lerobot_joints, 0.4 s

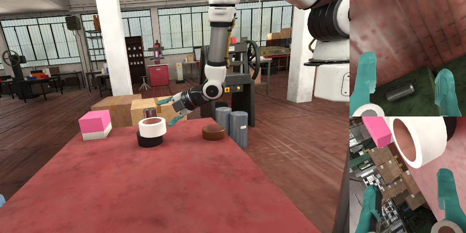R joints 48 50 -16 124 11 -53 -75, 231 -617 141, 22 -86 -46, -6 46 -89, 67. L joints 15 51 65 76 134 -80 -132, 509 -14 317, 0 0 -100, 0 100 0, 72. Torso joints 735. Camera 708 -163 325, -72 -63 -29, -64 77 -9
{"right_j1.pos": 48.2, "right_j2.pos": 50.4, "right_j3.pos": -15.9, "right_j4.pos": 124.2, "right_j5.pos": 11.3, "right_j6.pos": -53.5, "right_j7.pos": -74.9, "right_grip.pos": 93, "left_j1.pos": 14.8, "left_j2.pos": 51.4, "left_j3.pos": 64.9, "left_j4.pos": 76.1, "left_j5.pos": 134.0, "left_j6.pos": -80.1, "left_j7.pos": -131.5, "left_grip.pos": 100, "t1.pos": 734.7}

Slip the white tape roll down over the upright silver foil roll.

{"right_j1.pos": 44.2, "right_j2.pos": 70.0, "right_j3.pos": -11.7, "right_j4.pos": 111.1, "right_j5.pos": 36.9, "right_j6.pos": -70.8, "right_j7.pos": -81.0, "right_grip.pos": 93, "left_j1.pos": 14.8, "left_j2.pos": 51.4, "left_j3.pos": 64.9, "left_j4.pos": 76.1, "left_j5.pos": 134.1, "left_j6.pos": -80.1, "left_j7.pos": -131.5, "left_grip.pos": 100, "t1.pos": 734.6}
